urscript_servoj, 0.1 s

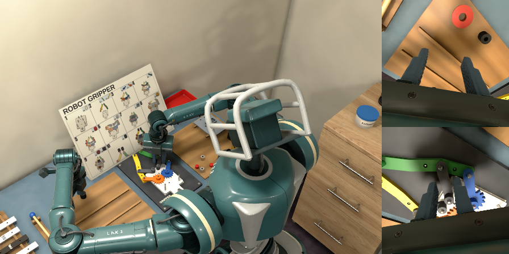R joints 83 15 -96 83 -95 82 -64, 478 -24 41, -1 0 -100, -74 -67 1, 24. L joints 84 60 -85 94 -93 90 -115, 479 337 108, 0 0 -100, 51 -86 0, 52. Torso joints 380. Base. Camera -429 694 1386, 51 -49 -71, -67 -74 3
servoj([1.4499, 0.2678, -1.6755, 1.4429, -1.6579, 1.4263, -1.1165]) # right
rq_move(199) # right
servoj([1.4580, 1.0515, -1.4777, 1.6477, -1.6250, 1.5744, -2.0143]) # left
rq_move(134) # left
set_torso([0.380])
set_base([0.000, 0.000, 0.0000])

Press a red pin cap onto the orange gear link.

servoj([1.4838, 0.3269, -1.6554, 1.4489, -1.6343, 1.4506, -1.1610]) # right
servoj([1.4584, 1.0507, -1.4777, 1.6477, -1.6253, 1.5750, -2.0133]) # left
set_base([0.000, 0.000, 0.0001])
